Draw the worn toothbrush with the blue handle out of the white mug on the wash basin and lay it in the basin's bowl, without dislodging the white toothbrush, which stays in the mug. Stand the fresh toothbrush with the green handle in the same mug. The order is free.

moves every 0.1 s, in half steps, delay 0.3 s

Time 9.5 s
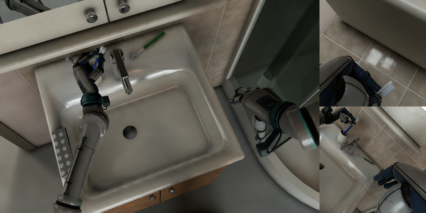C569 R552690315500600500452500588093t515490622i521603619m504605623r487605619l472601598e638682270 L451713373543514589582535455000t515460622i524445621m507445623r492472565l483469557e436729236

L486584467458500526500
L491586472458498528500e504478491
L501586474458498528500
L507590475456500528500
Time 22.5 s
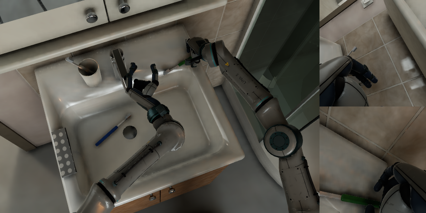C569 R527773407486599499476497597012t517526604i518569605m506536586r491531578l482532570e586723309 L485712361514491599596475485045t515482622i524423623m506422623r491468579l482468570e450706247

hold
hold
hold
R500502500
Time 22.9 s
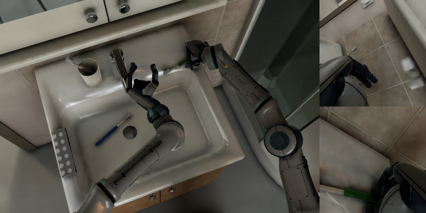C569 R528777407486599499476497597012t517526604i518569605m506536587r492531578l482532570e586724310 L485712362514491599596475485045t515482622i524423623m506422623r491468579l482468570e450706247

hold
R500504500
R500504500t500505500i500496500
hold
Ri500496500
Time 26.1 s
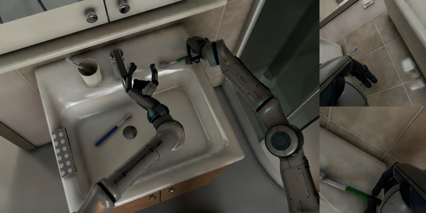C569 R527771406485599499476497597000t518536604i519557603m507533576r492529569l483530561e586721309 L485712362513491599596475485045t515482622i524423623m506422623r491468579l482468570e450706247

R468462475491508537500
R466466475489508537500
R466466475489508535500
R467466473491508535500 L500502500
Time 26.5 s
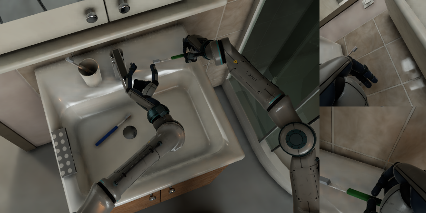C569 R520759401462592494482499598000t518536604i519557603m507533575r492529569l483530561e594715309 L485712361512490599596474485045t515482622i524423623m506422623r491468579l482468570e450706247

R467468473491508535500 L500502500502500498500
R469470473491508535500
R469468473491508535500
R467468471489506535500e519492496
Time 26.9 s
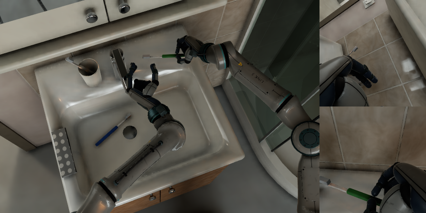C569 R512751395438578491488502599000t518537604i520557603m507533575r492529569l483530561e601714308 L485712362512489599595474486045t515482622i524423623m506422623r491468579l482468570e450706247

R467468471489506535500
R465468471491508537500 L500500500
R467470473491508535500
R465468473491508535500 L500500500500498498500
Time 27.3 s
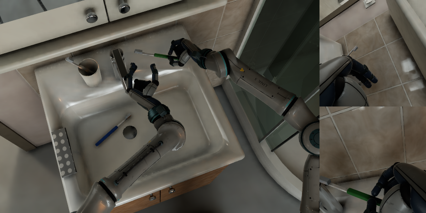C569 R505745390422562490493507600000t518537604i520557603m507533575r492529569l483530561e606712308 L485713362512488599595473485045t515482622i524423623m506422623r491468579l482468570e450706248

R465470473491508535500
R467470473491508533500
R474474478493506527500
R484484489495504515500
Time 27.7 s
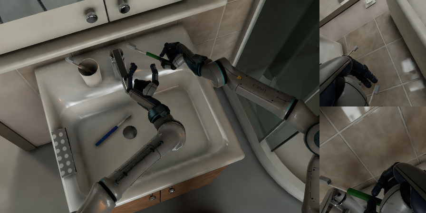C569 R497736383407535492496513599000t518537604i520556603m507533575r492529569l483530561e608710307 L485713362511488599595473486045t515482622i524423623m506422623r491468579l482468570e451706248

hold
L502500502
R502500500
L500500500500500498500
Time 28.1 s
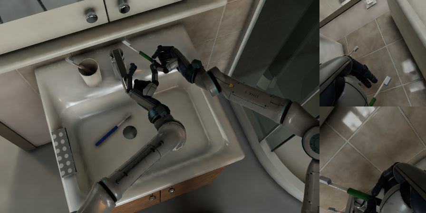C569 R490730378401516495498518598000t518537604i520556603m507533575r492529569l483530561e603701303 L485712361511488599595473486045t515482622i524423623m506422623r491468579l482468570e451706248

L491502504494502489500
L484502511488504479500i500501500m500501500
L477504516483504472500
L472506517482504468500t500498500
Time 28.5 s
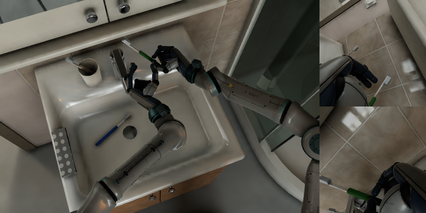C569 R491730378401516495498518598000t518537604i520557603m507533575r492529569l483530561e602700303 L485712362511488599595472486045t515482622i524423623m506422623r491468579l482468570e451706248

L474506519482506468500t500499500i500501500m500501500
L478504520482506468500
L479504524480506467500t501494499i500503500m500503499r500501498l500500499
L484504531481506470500t500495500i500505500m500505500r500500499l500500501
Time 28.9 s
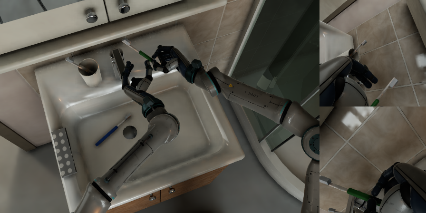C569 R491730378401516495498518598000t518537604i520557603m507533575r492529569l483530561e602700303 L481714365512497599587452488044t515482622i524423623m506423623r491468579l482468570e448708247

L496506540488504479500t500496499i500502500m500502500l500500501
L506506544492502488500t500493498i500504499m500504499r500501497l501500498
L508506540t500501500i500501500m500501500r500500499l500499501
L506502534498500498500t500496500i500503500m500503500l501500500
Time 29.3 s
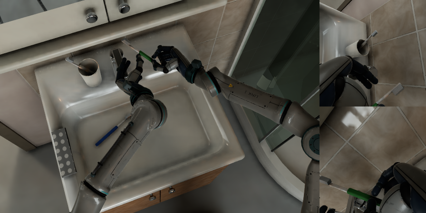C569 R491730378401516495498518598000t518537604i520557603m507533575r492529569l483530561e602700303 L477715369516506599574434492039t515479622i524425623m506425623r491469578l482468570e448711249

L502500519t500499501m500503500r500500501l500499502
Lt500499500i500499500m500501500l500500501
Lt500494498i500503499m500503499r500501498l500500499
Lt500499500i500501500m500500501r500500499l500500501
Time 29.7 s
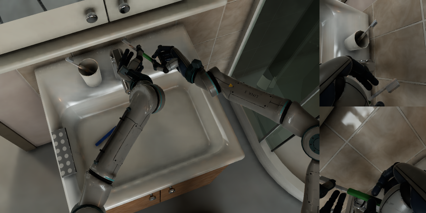C569 R491730379401516495498518598000t518537604i520557603m507533575r492529569l483530561e602700303 L478716379518509598568427494031t515475621i524429623m506429622r491469577l482468570e454712255

Lt500495499i500504500m500502500r500500498l501500499
Lt500499502i500501501m500503501r500500501l500500501
Li500503500m500505500
L500500500t500499501i500504500
Lt500496500i500506500m500505500
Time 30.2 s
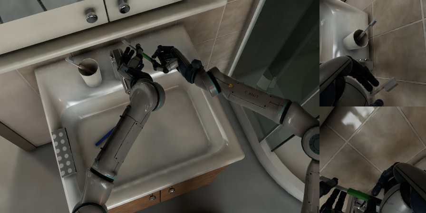C569 R491730378401516495498518598000t518537604i519557603m507533575r492529569l483530561e603700303 L478716380518509598568427494024t515470621i524431623m506431623r492469577l482468570e455712256

Lt500495500m500505500
Li500505499m500505500
Lt500496500i500504499m500505500
Ri500497499 Lt500496500i500504499m500505500
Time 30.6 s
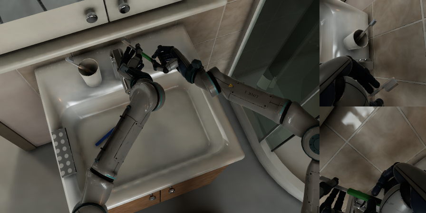C569 R491730378401516495498518598000t518537604i519557603m507533575r492529569l483530561e603700303 L478716380518509598568427494017t515468622i524436623m506437623r492469578l481468570e455712256

Lt500495500i500501500m500505500
Lt500495500i500499500m500505500
Lt500500499i500499500m500500499
Li500501500m500500499
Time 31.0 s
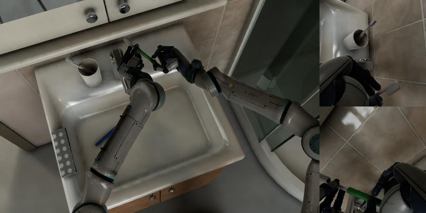C569 R491730378401516495498518598000t518537604i519557603m507533575r492529569l483530561e603700303 L478716380518509598568427494006t515463622i524441622m506443623r492469578l481468570e455712256

Li500499500
hold
Li500503499
hold
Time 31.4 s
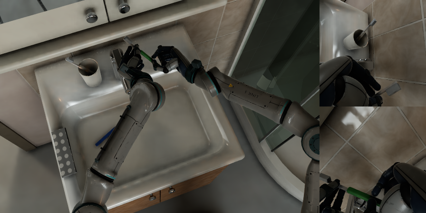C569 R491730378401516495498518598000t518537604i519557604m507533575r492529569l483530561e603700303 L478716380518509598568427494006t515463622i524441622m506443623r492469578l481468570e455712256

hold
Li500498501
Li500496501
Li500497501
Li500503499
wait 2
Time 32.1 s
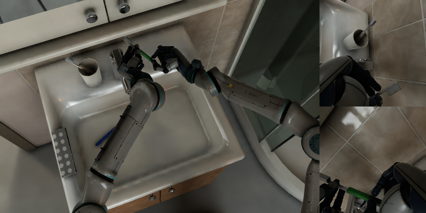C569 R491730378401516495498518598000t518537604i519557604m507533575r492529569l483530561e603700303 L478716380518509598568427494006t515463622i524441622m506443623r492469578l481468570e455712256

L500500500497496504500t500504500i500495501m500495499
L502498500494490509500t500505500m500494499
L504498501489486512500t500504501m500495500
L506496501487484514500t500501500m500499500
L502498500492488511500
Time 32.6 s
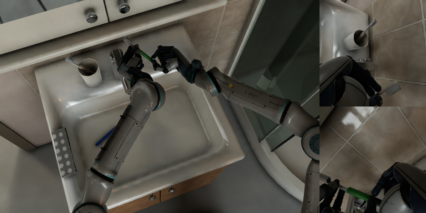C569 R491730378401516495498518598000t518537604i519557604m507533575r492529569l483530561e603700303 L478716380517510598569428496006t515464622i524444621m506442623r492469578l481468570e455711256

Rt499502498i501496497 Lm500501500
hold
Lt500495500i500501500m500504500
hold
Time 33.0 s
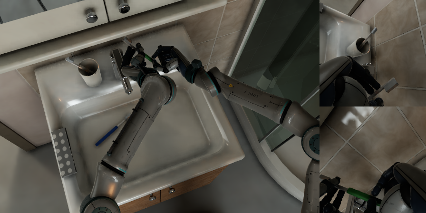C569 R491730379401516495498518598000t518537604i519557604m507533575r492529569l483530561e602700303 L478716380506518598575434508013t515467622i524439622m506438623r492469578l481468570e462707259

Lm500504500
Lt500496500i500502500m500504500
Lt500496500m500504500
Lm500505500
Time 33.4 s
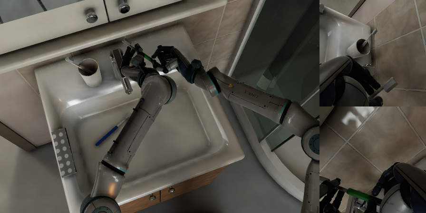C569 R491730378401516495498518598000t518537604i519557604m507533575r492529569l483530561e603700303 L478716380506518598575434508010t515465622i524439622m506440623r492469578l481468570e462707259

Lt500501500i500504499m500499500
Li500505499
hold
Lt500498499i500499500m500502499
